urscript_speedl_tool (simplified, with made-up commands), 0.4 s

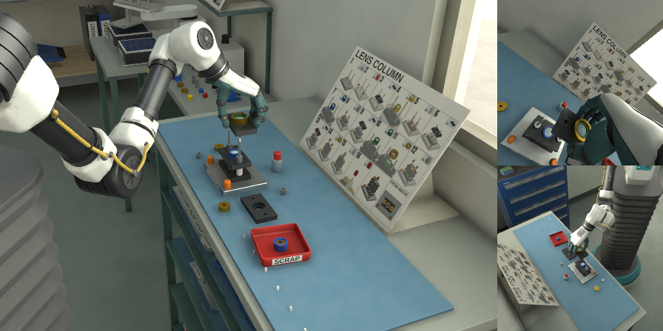R -15 548 1129, 0 100 0, 93 0 37, 45, tips 15 17 124, 21 76 126, 4 76 125, -12 77 122, -28 73 109. Base. Camera 1593, 1 51 86, 100 -1 0

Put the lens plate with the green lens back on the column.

speedl(in_tool([0.065, 0.001, 0.037, 0.00, 0.01, -0.02]), a=5)
rq_move(175)
set_thumb([0.000, 0.000, 0.000])
set_index([0.000, 0.000, 0.000])
set_middle([0.000, 0.000, 0.000])
set_ring([0.000, 0.000, 0.000])
set_little([0.000, 0.000, 0.000])
set_base([0.000, 0.000, 0.000])
